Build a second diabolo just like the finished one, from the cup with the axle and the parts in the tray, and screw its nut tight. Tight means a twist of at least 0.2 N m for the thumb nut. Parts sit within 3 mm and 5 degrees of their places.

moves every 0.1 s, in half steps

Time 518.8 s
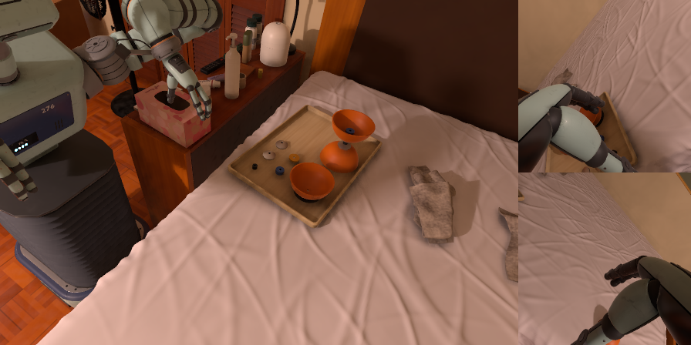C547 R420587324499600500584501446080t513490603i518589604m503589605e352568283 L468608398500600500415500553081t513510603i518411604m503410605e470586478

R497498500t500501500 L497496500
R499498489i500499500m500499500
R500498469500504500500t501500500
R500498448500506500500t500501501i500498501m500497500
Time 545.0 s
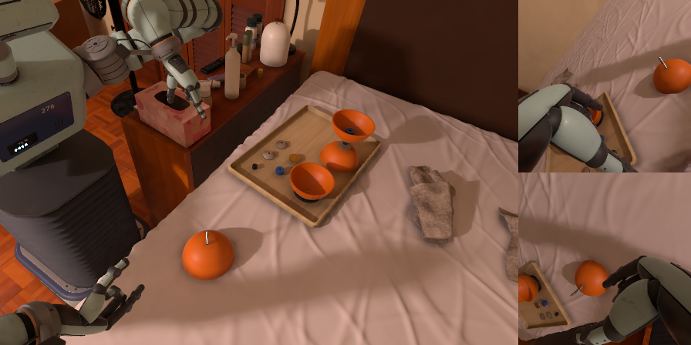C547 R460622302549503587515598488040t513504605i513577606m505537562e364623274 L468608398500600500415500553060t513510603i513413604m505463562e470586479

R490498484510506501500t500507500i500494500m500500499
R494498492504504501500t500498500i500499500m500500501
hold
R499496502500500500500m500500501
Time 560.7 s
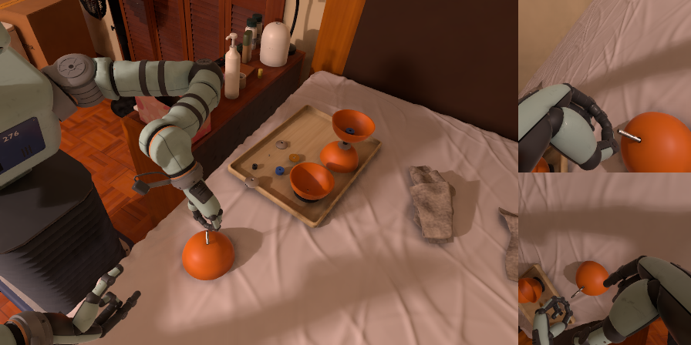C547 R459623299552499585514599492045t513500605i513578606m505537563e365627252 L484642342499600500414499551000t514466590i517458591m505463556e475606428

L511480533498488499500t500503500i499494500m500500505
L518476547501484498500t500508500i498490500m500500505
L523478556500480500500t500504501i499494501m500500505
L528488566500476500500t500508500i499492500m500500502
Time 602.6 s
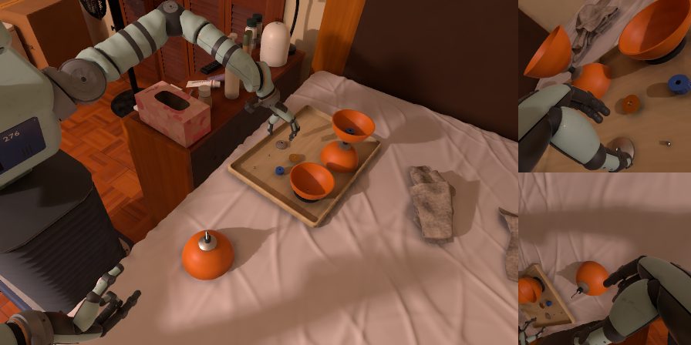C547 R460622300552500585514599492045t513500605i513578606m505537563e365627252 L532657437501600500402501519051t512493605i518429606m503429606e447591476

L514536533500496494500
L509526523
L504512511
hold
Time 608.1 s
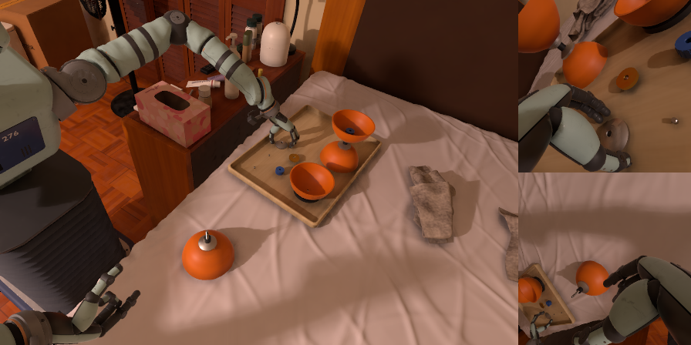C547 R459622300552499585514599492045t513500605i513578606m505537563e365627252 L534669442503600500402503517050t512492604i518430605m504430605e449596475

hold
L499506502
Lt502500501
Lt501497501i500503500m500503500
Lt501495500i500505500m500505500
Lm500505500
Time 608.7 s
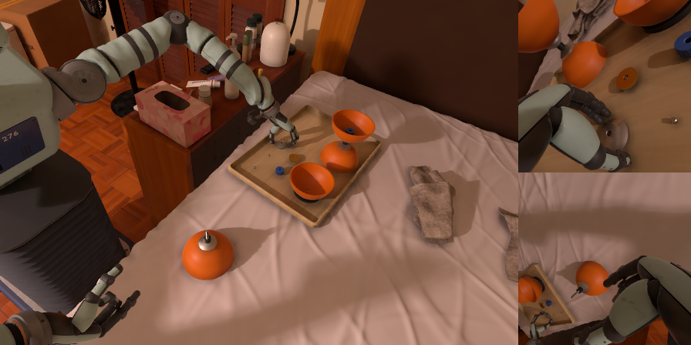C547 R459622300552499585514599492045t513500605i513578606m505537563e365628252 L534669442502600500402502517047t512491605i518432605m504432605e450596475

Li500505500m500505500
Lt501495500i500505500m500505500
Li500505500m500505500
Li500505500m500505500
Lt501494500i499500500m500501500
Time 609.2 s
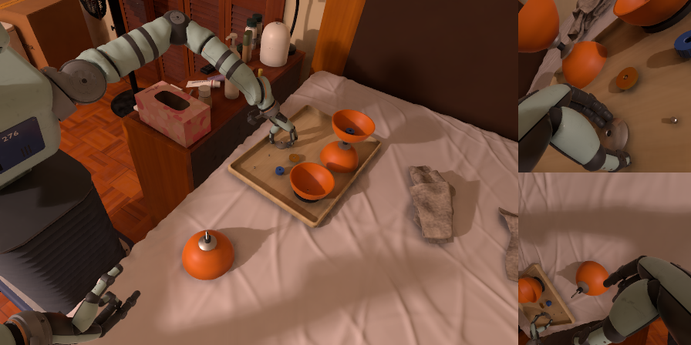C547 R459622300552499585514599492045t513500605i513578606m505537563e365628252 L534669442502600500402502517041t512491604i518438606m504438606e450596475

hold
Li500499500
Lt501497500i500502499m500502499
Lt501494500i500504499m500503499
hold
Lt501494500i500503500
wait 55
L500502500
L500498500
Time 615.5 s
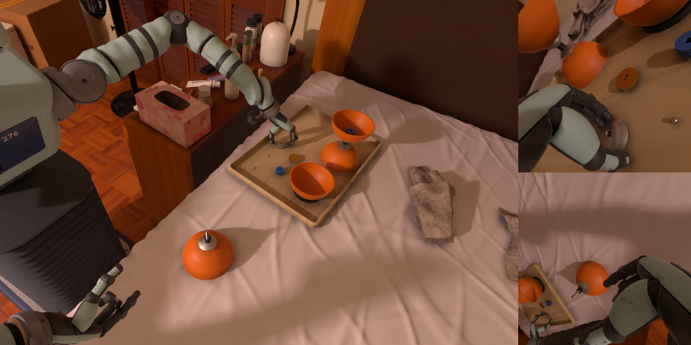C547 R459622300552499585514599492045t513500605i513578606m505537563e365628252 L534669442503600500402503517038t512490604i518440605m503439605e450596475

L500494500t501495500i500503500m500502500
L497490500t501496500m500502500
Lt500496500i500503500m500502500
Lt500496500i500503500m500503500
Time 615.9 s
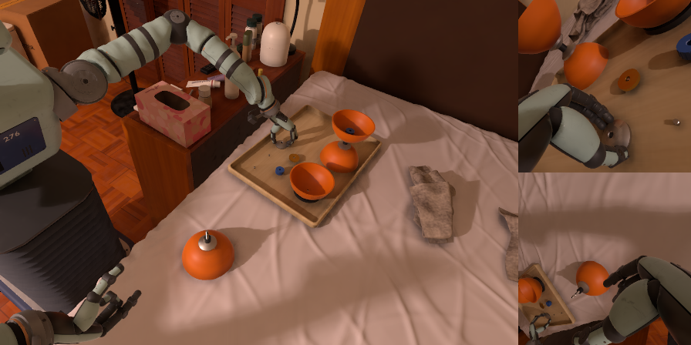C547 R460622300552500585514599492045t513500605i513578606m505537563e365627252 L534669442503600500402503517031t513485604i518442605m504441605e449596476

Li500503500m500503500
Lt500497500m500503500
L497496500
L497492500
L497486500500502503500
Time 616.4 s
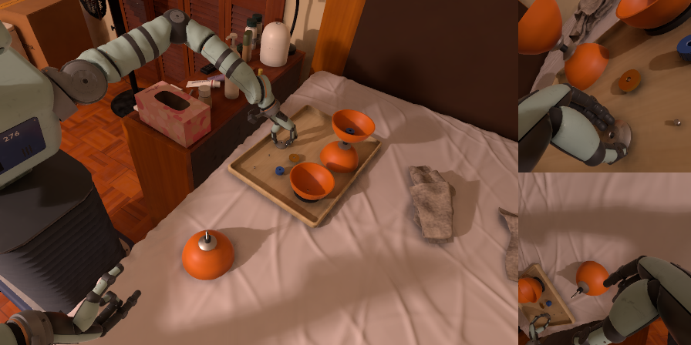C547 R460622300552500585514599492045t513500605i513578606m505537563e365627252 L534668442503600500402503517025t513482605i518445605m504444605e449595476

L497480500t500504500i500495500m500495500
L494476500500504503500t500501500i500496500m500497500
L494476500502504504500t500506500i500490500m500490500
L497482500t500510500i500486500m500487500
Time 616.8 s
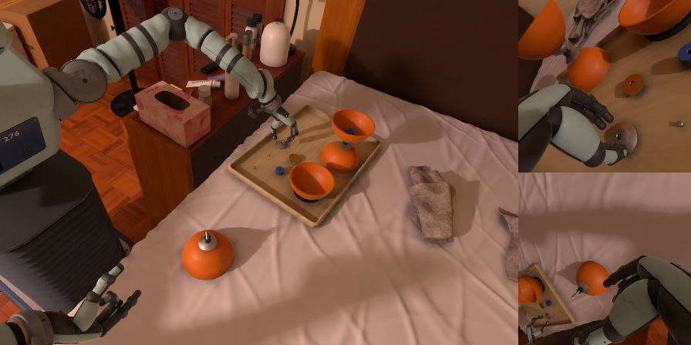C547 R460622300552499585514599492045t513500605i513578606m505537563e365627252 L534664442500600500402500520031t513484605i518440605m503440605e448594476

L497490500500502500500t500515500i500482500m500483500
Lt500518500i500481500m500482500
Lt500518499i500482499m500481500
Lt500514499i500487499m500486500
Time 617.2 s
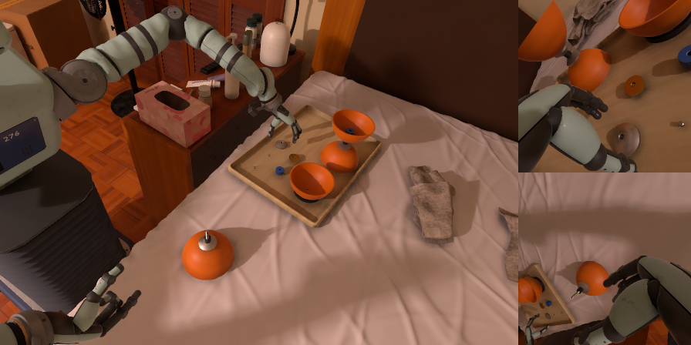C547 R460622300552500585514599492045t513500605i513578606m505537563e365627252 L534663442500600500402500520072t513503605i518418606m503419606e448593476

hold
hold
hold
Li499499500m500505500
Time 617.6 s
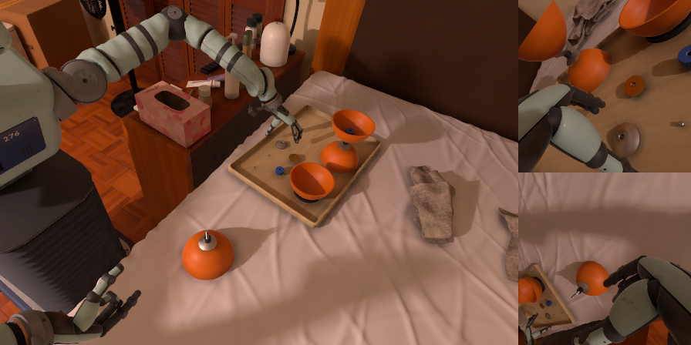C547 R460622300552500585514599492045t513500605i513578606m505537563e365627252 L534663442500600500402500520081t513510603i518412605m503411606e448593476

Li498498499m500526496
Li496499499m501546479
Li496499499m501545465
Lm501528462
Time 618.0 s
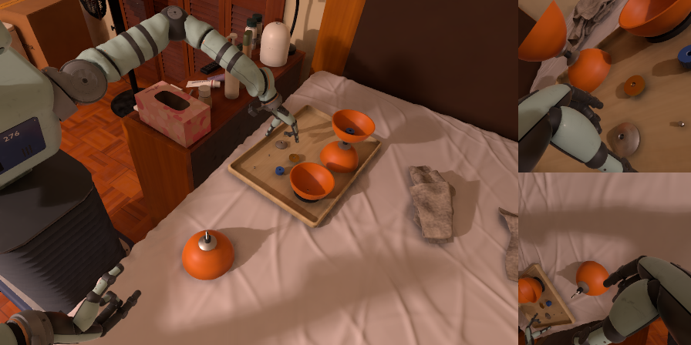C547 R460622300552500585514599492045t513500605i513578606m505537563e365627252 L534663442500600500402500520063t513510603i514411604m504458581e448593476

Lm500510478
Li499500500m501503489
Lm501501495
hold
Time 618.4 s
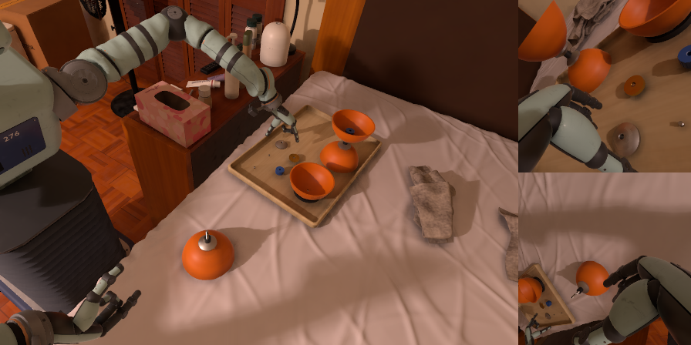C547 R460622300552500585514599492045t513500605i513578606m505537563e365627252 L534663442500600500402500520061t513511603i513411604m505464563e448593476

hold
L498498499t500497501i500503501
L498500499i500508502
L497502500t500496501i500509499
L497506500t500494501i500509496
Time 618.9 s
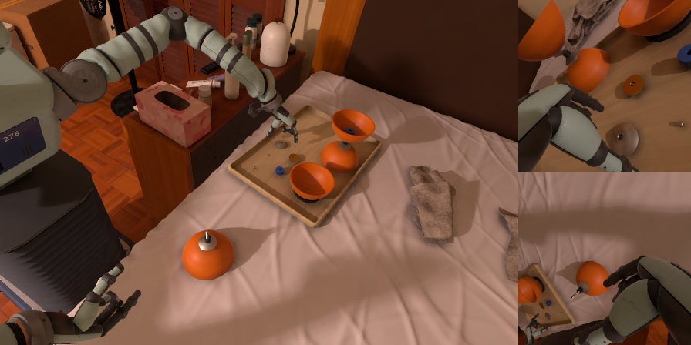C547 R460623300552500585514599492045t513500605i513578606m505537563e365627252 L534664442500600500402500520054t513508604i513418605m506464562e448594476

L497510500t500492497i500511488
L497510500t500489492i500506492
L497510500t500489488i500503494
L497512500t500491490i500501498
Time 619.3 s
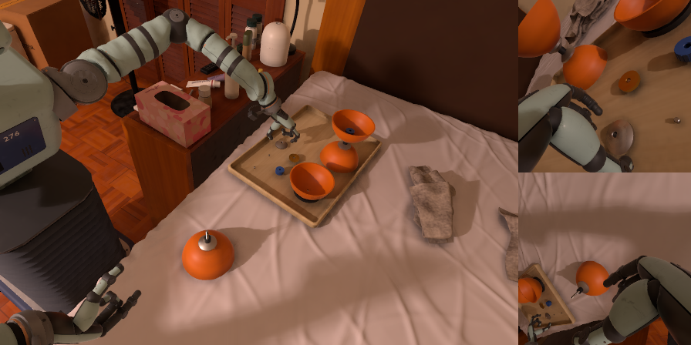C547 R460623300552500585514599492045t513500605i513578606m505537563e365627252 L534667442500600500402500521039t513497601i513428596m506464562e449595476

L499512502t500499501i500504497m500500499
L500510500t500503501i500502497m499500500
L498508499t500499498i500499500
L497508500t500497497i500500501m500500499
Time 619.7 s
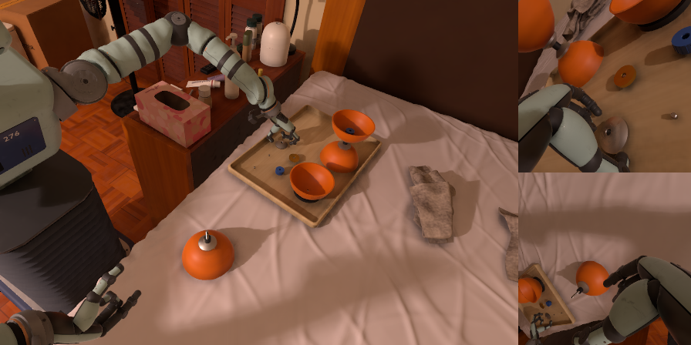C547 R460623300552500585514599492045t513500605i513578606m505537562e365627252 L534670442500600500402500520034t513494596i513430593m505464562e450597475

L497504500500500500500t500500498i500500499m500500501
L498500499t500499497
L498498499t499500500i500502499m500499500
Lt500500499i500500499m500499500
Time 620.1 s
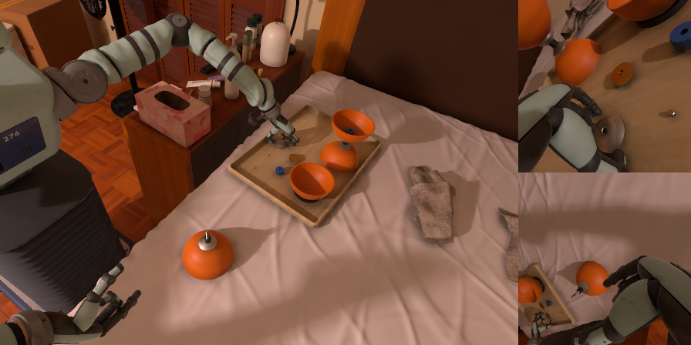C547 R460622300552500585514599492045t513500605i513578606m505537563e365627252 L534672442500600500402500520032t513492593i513430592m505464562e450598475

Lt500499499
Lt500499498m500500501
L497496500
L497500500
L496502502
L496502502
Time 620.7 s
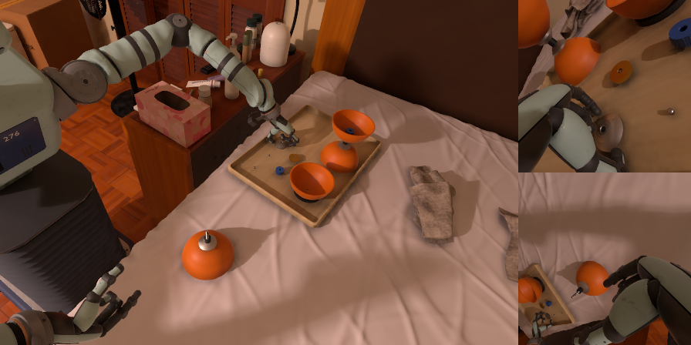C547 R460623300552500585514599492045t513500605i513578606m505537563e365627252 L534673442500600500402500520031t513491591i513430591m505463563e450598475

L497500500
hold
L497498500
Lt500498499i500503500
Lt500496499i500505500
hold
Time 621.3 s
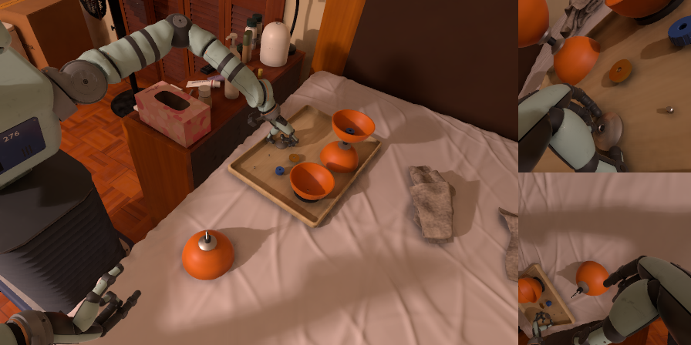C547 R460623300552499585514599492045t513500605i513578606m505537563e365628252 L534673443500600500402500520027t513488590i513433591m505463563e450598475

Lt501495500i501505500
Li501505500
Lt501497500i500502500
Lt500501500m500500499
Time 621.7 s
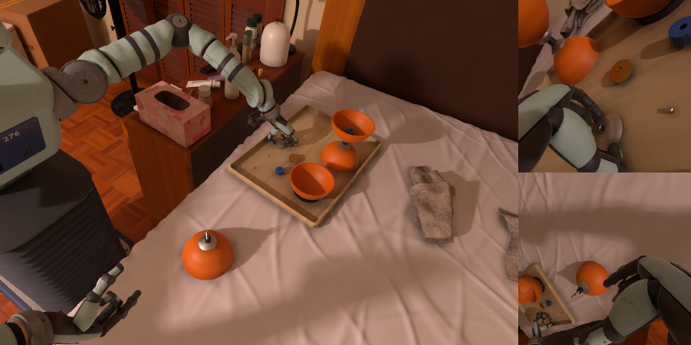C547 R460622300552499585514599492045t513500605i513578606m505537563e365627252 L534673443500600500402500520024t513486590i514436591m505463563e450598475

Lt500498499i500503499m500500497
Lt500498500
L497490500t500497500i501504499m500500497
L497482500t500497500m500500497
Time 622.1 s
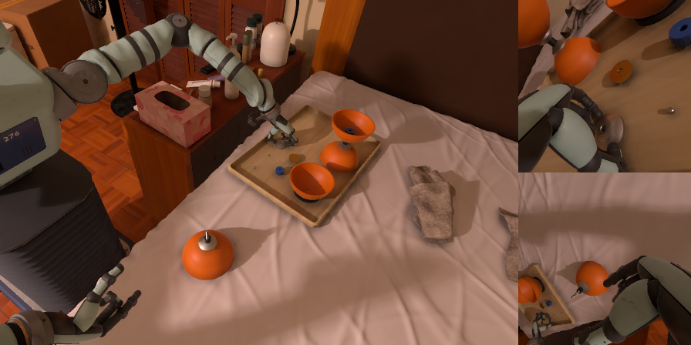C547 R460623300552500585514599492045t513500605i513578606m505537563e365628252 L534673443500600500402500520023t513485590i514436591m505463560e450598475

L497478500i500504500
L498476499t500497499m500500497
L503478487
L509482477t500496499i500504499m500500498
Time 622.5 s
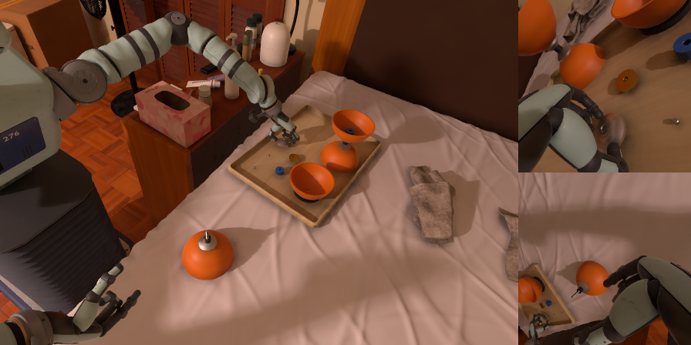C547 R459622300552500585514599492045t513500605i513578606m505537563e365627252 L535668441500600500402500520023t513485590i513437592m505463556e450597475

L518488460m500500498e525520479
L524494447
L527496444
L524496450t500498500
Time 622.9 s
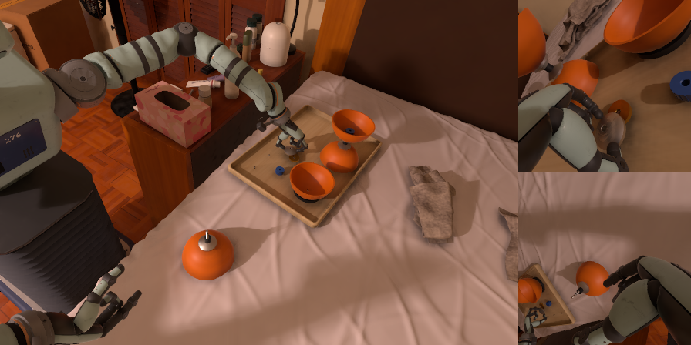C547 R460623300552500585514599492045t513500605i513578606m505537563e365628252 L540668431499600500402499520022t513485590i513437592m505463555e456601470

L515498463i500503499m500500501
L508502478m500500502
L502504491
L500504497
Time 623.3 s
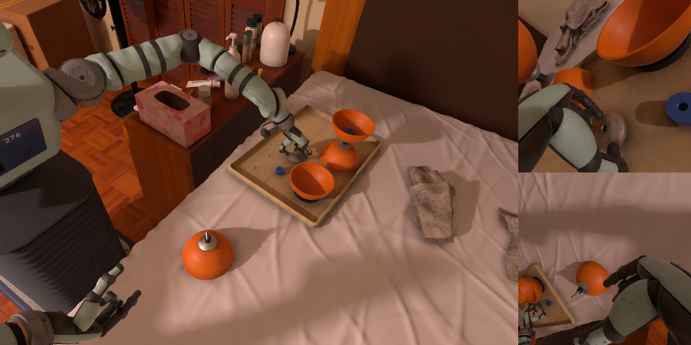C547 R460622300552500585514599492045t513500605i513578606m505537563e365628252 L543669426500600500402500520022t513485591i513437592m505463556e459605467

hold
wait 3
Lt500499500i500501500
Lt500501500i500500501
Li500499500
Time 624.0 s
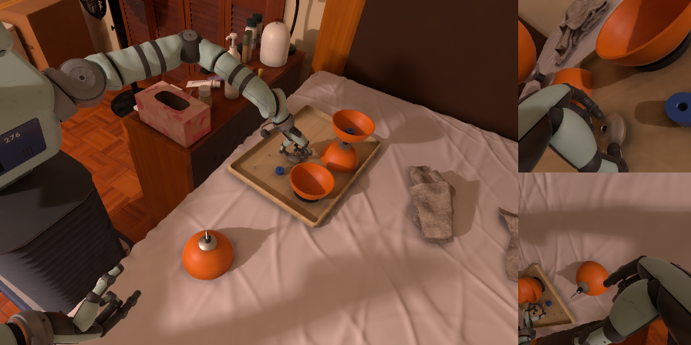C547 R460623300552499585514599492045t513500605i513578606m505537563e365628252 L543669426500600500402500520023t513485591i513437592m505463556e459605467

Lt500502500i500498500
Lt499503500i499497500
Lt499503500i500496500
Lt499504500i500495500m500500502
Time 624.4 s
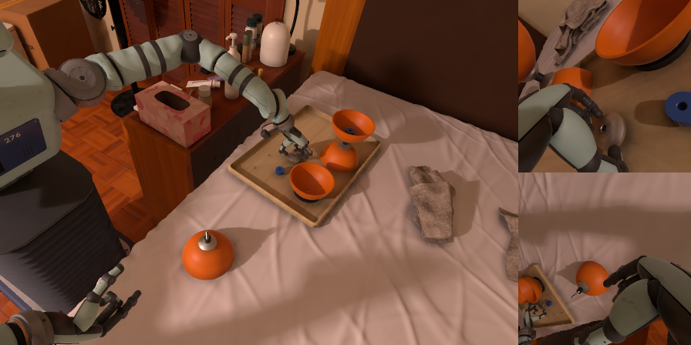C547 R460623300552500585514599492045t513500605i513578606m505537563e365628252 L543670426500600500402500520027t512488591i513434592m505463556e459605467

Lt500503500i500496500m500500504
Lm500500504
Lm500500504
L497492500
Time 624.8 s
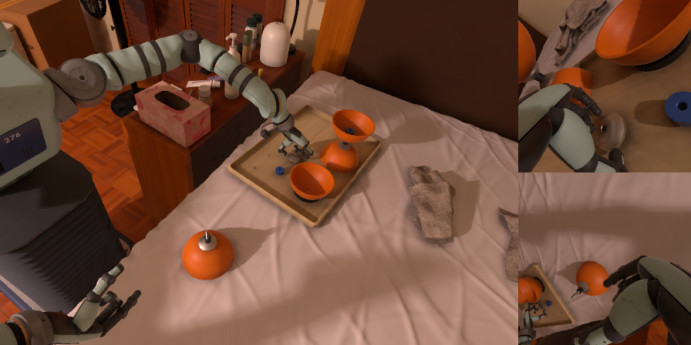C547 R460622300552500585514599492045t513500605i513578606m505537563e365628252 L543670426500600500402500520032t512491591i513430592m505463561e459605467

L497484500
L497476500
L497470500
L497468500
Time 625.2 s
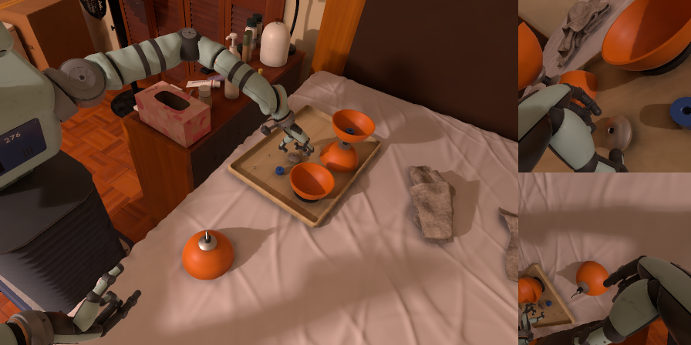C547 R460622300552499585514599492045t513500605i513578606m505537563e365628252 L543666426500600500402500520032t512491591i513430592m505463562e458604467

L497468500
L497472500
L498480499
L498488499
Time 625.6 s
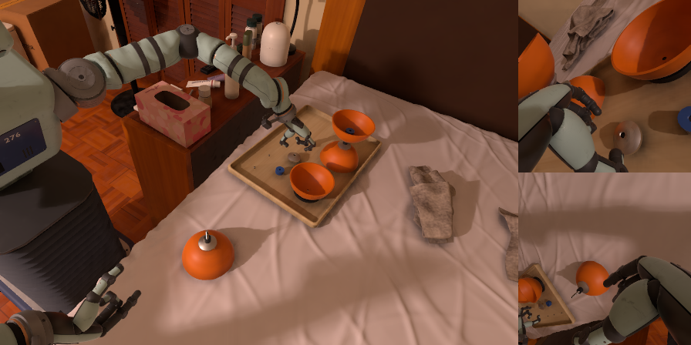C547 R460622300552499585514599492045t513500605i513578606m505537563e365628252 L543661426500600500402500520032t512491591i513430592m505463562e458602468

hold
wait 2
Lt501501503i500498504m500500504
Lt502506509i501492510m499499518
Lt501512512i503485512m499481536
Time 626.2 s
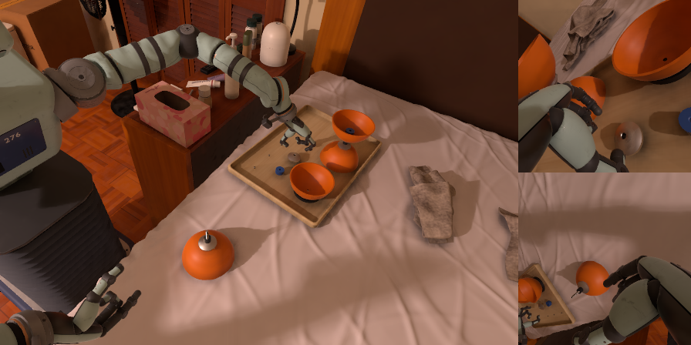C547 R460622300552499585514599492045t513500605i513578606m505537563e365628252 L543660426500600500402500520033t513492592i513429594m505463564e458602468

Lt500517509i503486509m499454538
Lt499514504i504489503m499454526
Lt501507501i502496500m499463509
Lt500502500m500482500
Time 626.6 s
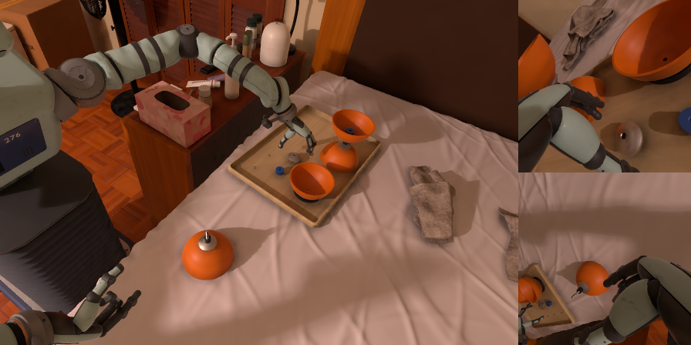C547 R460623300552500585514599492045t513500605i513578606m505537563e365628252 L543660426500600500402500520079t513508603i517411604m504423606e458602468

Lt499501500i501500500
hold
Lm500499500
Lt500501500
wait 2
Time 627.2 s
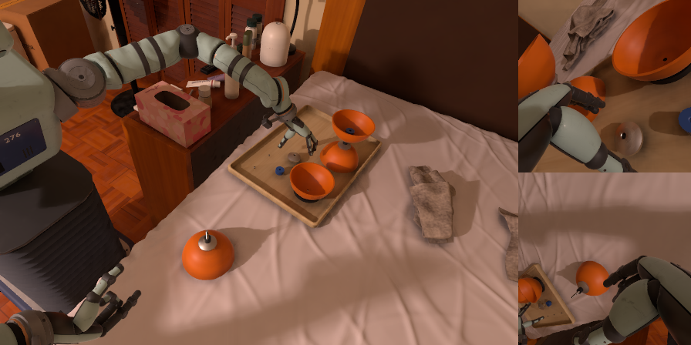C547 R460623300552500585514599492045t513500605i513578606m505537563e365628252 L543660426500600500402500520081t513511603i518412605m504410605e458602468

L497498497t500496501i500502500m500503500
L497500497m500501500
L497504497t500493502i500504501m500503500
L497506497t500494500m500504500
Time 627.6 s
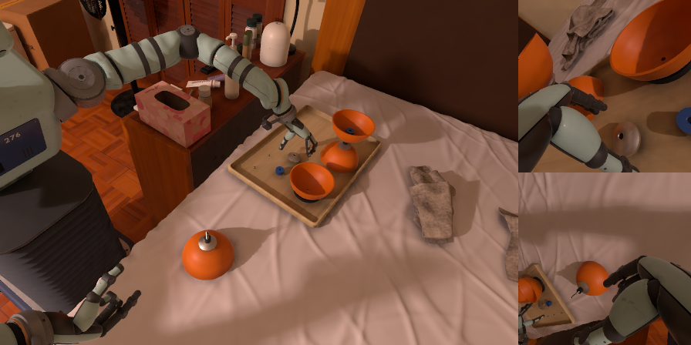C547 R460623300552500585514599492045t513500605i513578606m505537563e365628252 L543662425500600500402500520078t513506605i518419607m504413605e458602468

L496510499t500489500i500505499m500510500
L496512499t500489500i500505499m500512500
L496510499t500496500m500511500
L497510500t500496500i500505499m500505500
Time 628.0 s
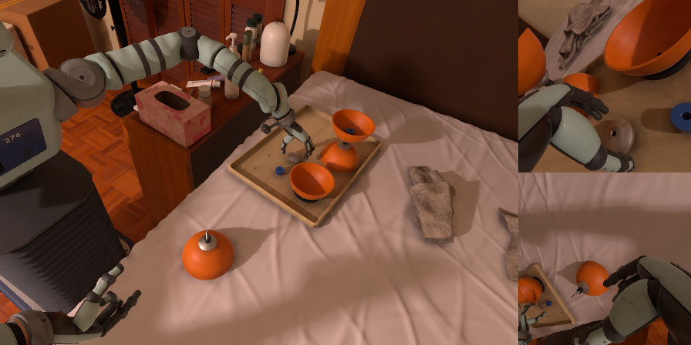C547 R460623300552500585514599492045t513500605i513578606m505537563e365628252 L543665425500600500402500520059t513496605i518425606m504425605e458603467

L497510500i500502499m500504500
L498510499i500503500
L498506499t500497500i500501500m500503500
L498502499t500499500m500501500
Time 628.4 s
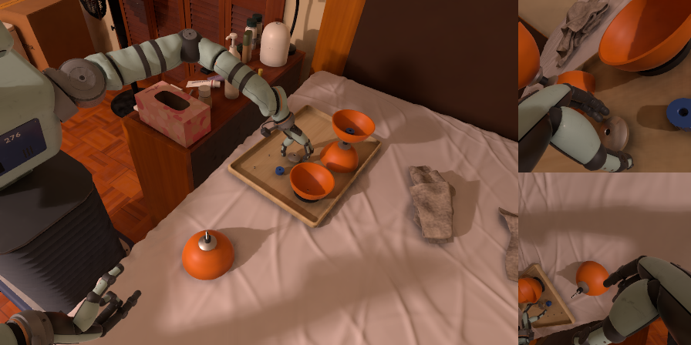C547 R460623300552500585514599492045t513500605i513578606m505537563e365628252 L543667425500600500402500520053t513493605i517428606m504428605e459604467

hold
L497498500
hold
hold
L497494500
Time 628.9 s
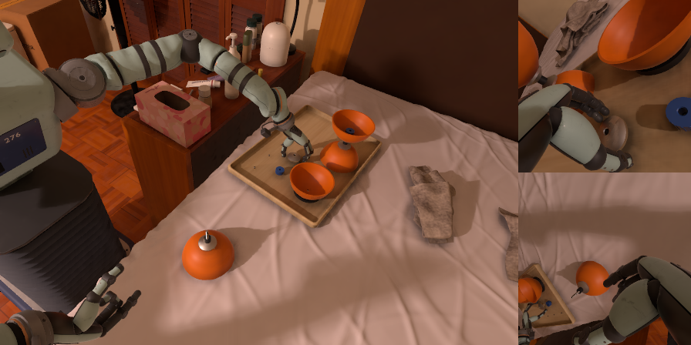C547 R460623300552500585514599492045t513500605i513578606m505537563e365628252 L543668425500600500402500520052t513493605i517428606m504428605e459605467

L497492500t500498500i500502500m500503500
Lt500496500i500504500m500505500
Lt500496500i500504500
Lt500496500i500505500m500505500
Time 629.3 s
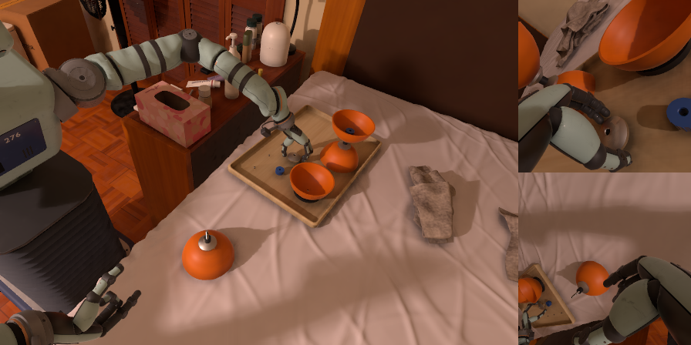C547 R460622300552499585514599492045t513500605i513578606m505537563e365628252 L543667425500600500402500520046t513490605i517431606m504432605e459605467

Lt500496500i500505500m500505500
Lt500496500i500505500m500505500
Lt500496500i500505500m500505500
Lt500499500i500506500m500505500
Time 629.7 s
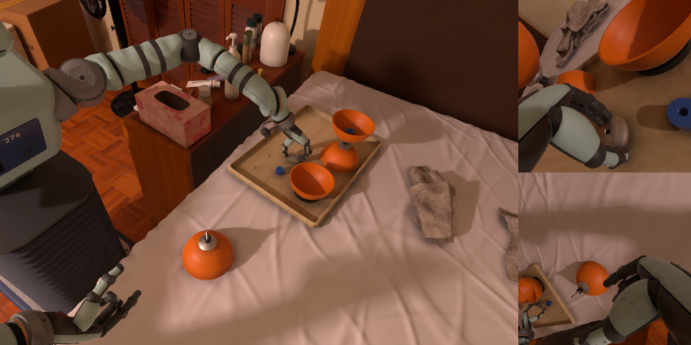C547 R460623300552500585514599492045t513500605i513578606m505537563e365628252 L543667425500600500402500520039t513487605i517436606m504437605e459605467

Li500501500m500501500
Lt500494499i500503499m500501499
Lt500489498i500503499
Lt500490499i500504499
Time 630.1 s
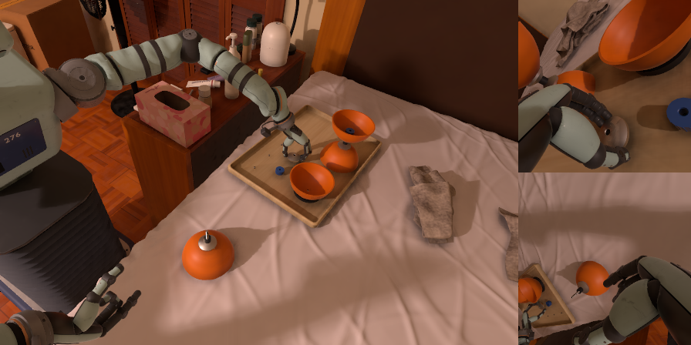C547 R460623300552500585514599492045t513500605i513578606m505537563e365628252 L543667425500600500402500520037t513487604i517437605m504437605e459605467

Li500506499m500503499
Lm500504499
L497492500
L497488500
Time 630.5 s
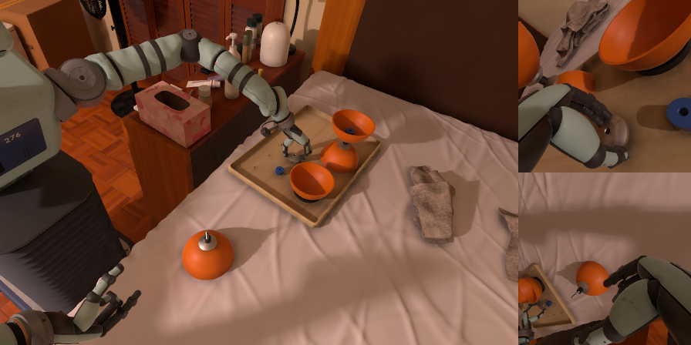C547 R460623300552500585514599492045t513500605i513578606m505537563e365628252 L543667425500600500402500520036t513486605i518437605m504438605e459604467

L497486497
L497486497
L498488499
hold
